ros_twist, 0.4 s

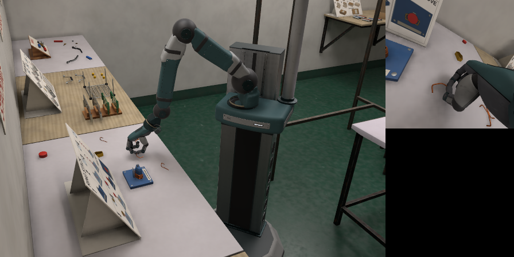R 341 -389 10, 12 5 -99, 40 -92 0, 0, tips 18 39 106, 19 52 107, 7 43 64. Base. Camera 1541 435 916, -80 -37 -47, -42 91 2

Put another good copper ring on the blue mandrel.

twist: {linear: {x: 0.093, y: 0.053, z: 0.113}, angular: {x: -0.04, y: -0.16, z: 0.09}}
gripper: {position: 0.000}
thumb: {thumb_x: 0.000, thumb_y: -0.005, thumb_z: 0.000}
index: {index_x: -0.001, index_y: 0.003, index_z: 0.003}
middle: {middle_x: 0.000, middle_y: 0.003, middle_z: -0.002}
cmd_vel: {linear: {x: 0.000, y: 0.000}, angular: {z: 0.000}}
